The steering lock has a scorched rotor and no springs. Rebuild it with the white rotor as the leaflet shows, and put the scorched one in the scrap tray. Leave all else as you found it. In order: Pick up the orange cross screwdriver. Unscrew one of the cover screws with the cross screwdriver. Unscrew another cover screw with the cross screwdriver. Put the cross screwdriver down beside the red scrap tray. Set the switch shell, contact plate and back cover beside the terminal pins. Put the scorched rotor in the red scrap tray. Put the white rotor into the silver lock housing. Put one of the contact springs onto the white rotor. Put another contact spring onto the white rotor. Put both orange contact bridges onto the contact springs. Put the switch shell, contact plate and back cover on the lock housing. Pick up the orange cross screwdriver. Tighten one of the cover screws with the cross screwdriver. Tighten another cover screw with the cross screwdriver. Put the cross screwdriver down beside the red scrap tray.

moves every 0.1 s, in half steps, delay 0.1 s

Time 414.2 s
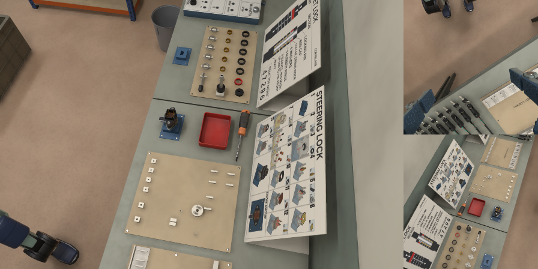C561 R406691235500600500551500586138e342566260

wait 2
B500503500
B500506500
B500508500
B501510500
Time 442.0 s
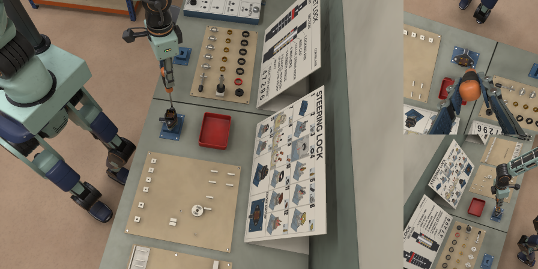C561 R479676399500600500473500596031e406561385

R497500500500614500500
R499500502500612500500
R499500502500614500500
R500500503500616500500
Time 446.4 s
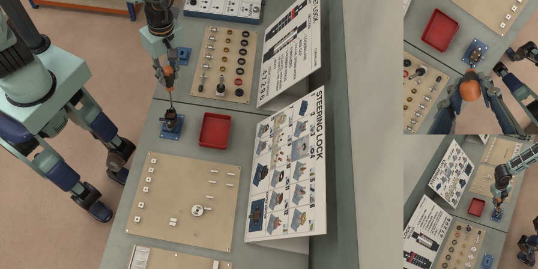C561 R480676400500600500414500449031e408564371

R501498498499614502500
R500500497499614502500
R500500497500614500500
R498500499498614499500
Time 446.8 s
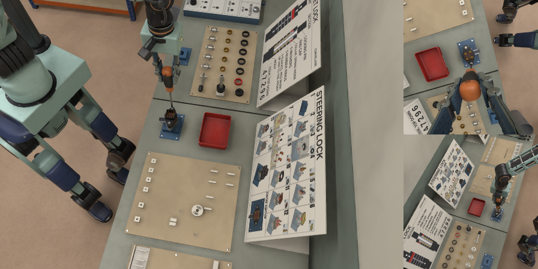C561 R480676400500600500405500532031e407562379

R498500499500614500500
R497500500500614500500
R497500497500616500500
R498500499500614500500
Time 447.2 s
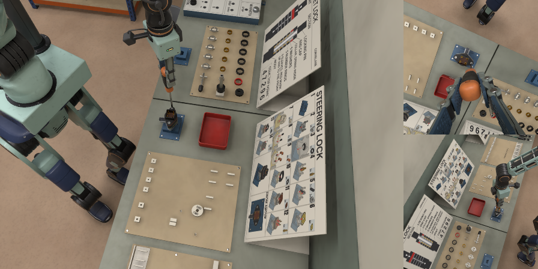C561 R479676399500600500463500593031e406561384

R497500500500616500500
R497498500500614500500
R499498502500614500500
R499500502500612500500
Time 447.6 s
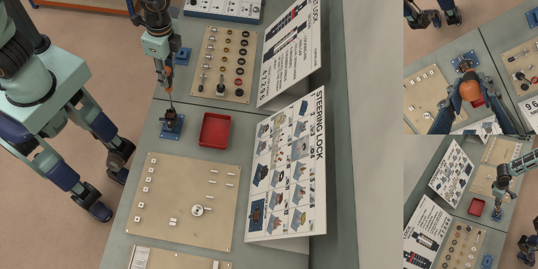C561 R479676399500600500548500588031e405560387

R499500502500614500500
R499500502500614500500
R500500503500614500500e500500503
R500500503500608500500
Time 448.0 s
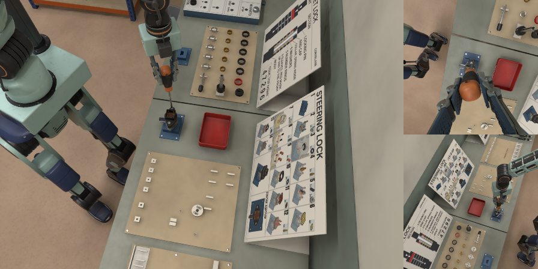C561 R479676400500600500598500521031e405560390

R500506500500568500500
R500512500
R500510500
R500504500500500500500
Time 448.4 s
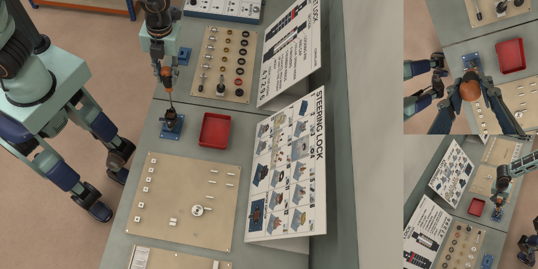C561 R479677400500600500598500480031e406560390

hold
hold
R500504497500452500500
R500504497500404500500
R500504497500384500500
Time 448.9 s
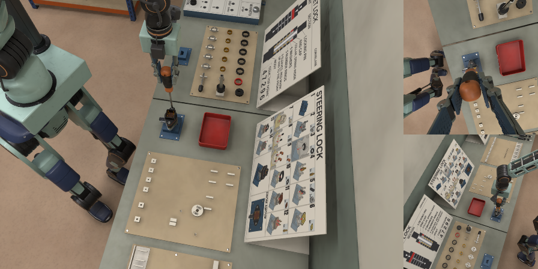C561 R479677400500600500600500494031e406560390

R501504498500384500500
R501504498500384500500
R501504498500384500500
R501504498500382500500
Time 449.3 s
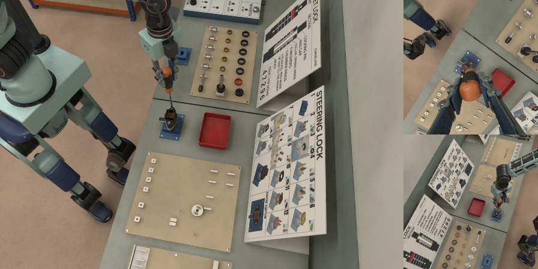C561 R479677400500600500570500571031e406561387

R501504498500384500500
R503504500498382499500
R502504501498384499500
R502504501500384500500e507506474
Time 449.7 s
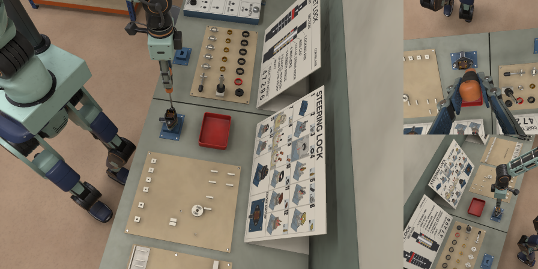C561 R479677400500600500490500599031e407561384

R502504501500384500500
R500504500500382500500
R500504500500382500500
R500504500500382500500
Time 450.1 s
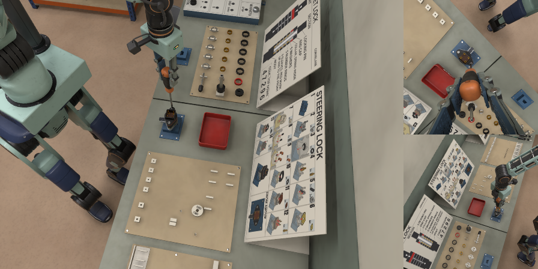C561 R480677400500600500418500557031e408562380

R500504500500384500500
R499504502500384500500
R499504502500384500500e507514458
R499504502500384500500
